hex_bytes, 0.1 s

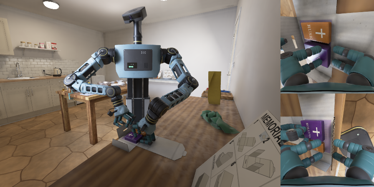R -74 341 652, 35 91 -22, -77 41 48, 24, tips 19 -20 109, 19 20 109, -19 20 110, -19 -19 109. L -6 372 592, -40 88 25, 74 47 -48, 23, tips 19 19 109, 19 -19 109, -19 -20 110, -19 20 109. Base. Camera 377, 0 21 98, 100 0 0

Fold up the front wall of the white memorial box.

80379F83186880D7F8CD98008008008008008008008008008008008007FF8047F68408017FEC7E800800800800800800800800800800800800800800800
